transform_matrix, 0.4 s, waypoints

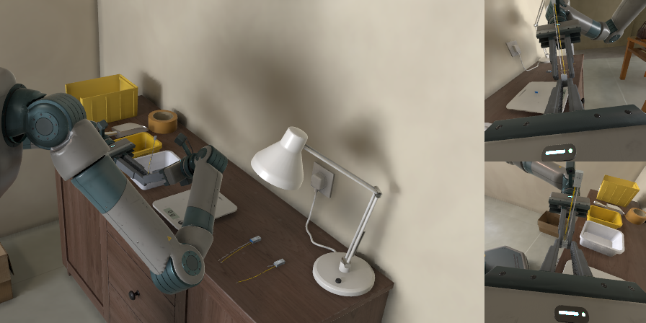R 455 -357 134, 42 72 -55, 87 -50 0, 27. L 466 -336 115, -49 -85 -21, -87 50 0, 12. Camera -1080 -758 1114, 86 8 -50, 14 -99 8
right matrix: 0.272 0.866 0.420 0.455 0.474 -0.500 0.725 -0.357 0.838 0.002 -0.546 0.134; gripper: 0.027
left matrix: -0.105 -0.866 -0.489 0.466 -0.181 0.500 -0.847 -0.336 0.978 0.000 -0.209 0.115; gripper: 0.012

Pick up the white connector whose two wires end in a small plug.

right matrix: 0.284 0.862 0.420 0.448 0.484 -0.507 0.713 -0.370 0.827 0.001 -0.562 0.134
left matrix: -0.106 -0.866 -0.489 0.466 -0.180 0.501 -0.847 -0.336 0.978 -0.002 -0.209 0.115; gripper: 0.000
